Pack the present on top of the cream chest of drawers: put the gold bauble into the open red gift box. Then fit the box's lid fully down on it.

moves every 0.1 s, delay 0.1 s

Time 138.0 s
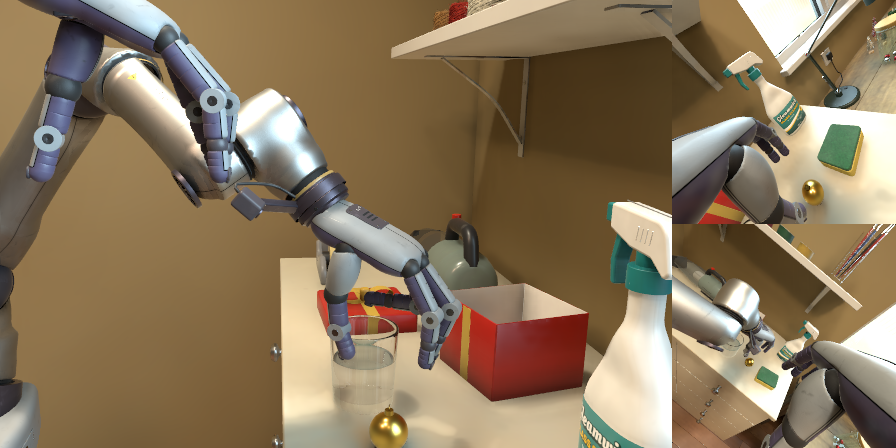C512 R465513368500600500599500516105t516488636i528615637m505616638r482616634 L515563396509600497407510535067t517490637i526407638m506407637r489470588

L500512500
hold
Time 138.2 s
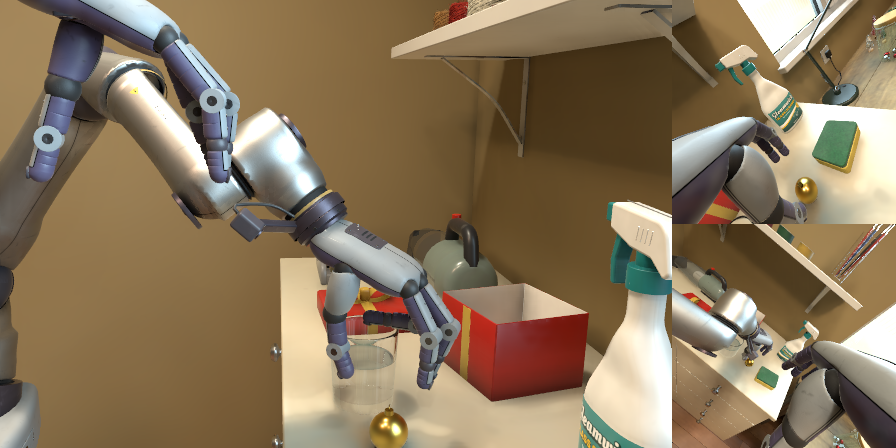C512 R465513368500600500599500516105t516488636i528615637m506616638r482616634 L515567396509599496407510535067t517490637i526407638m506407637r489470588

hold
hold
hold
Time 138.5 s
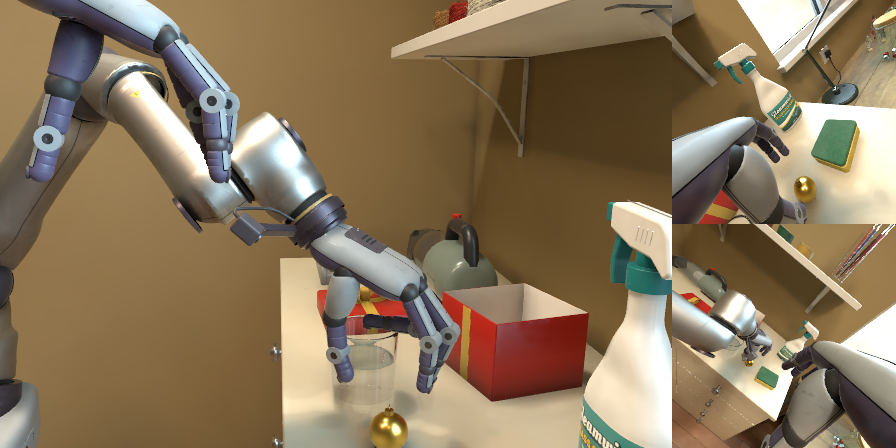C512 R465513368500600500599500516105t516488636i528615637m505616638r482616634 L515568396509599496407510535067t517490637i526407638m505407637r489470588

L501508500t500495500i500503500m500502500
L501516500500499500500t500493500i499505500m500505500
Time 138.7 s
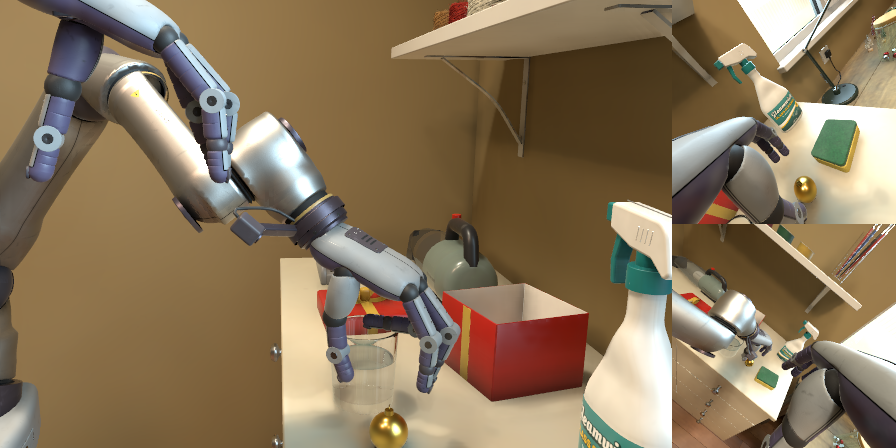C512 R465513368500600500599500516105t516488636i528615637m506616638r482616634 L515568396510599496407510535067t517490637i526407638m506407637r489470588

L502523500
L502524499t500495500i500505500m500505500
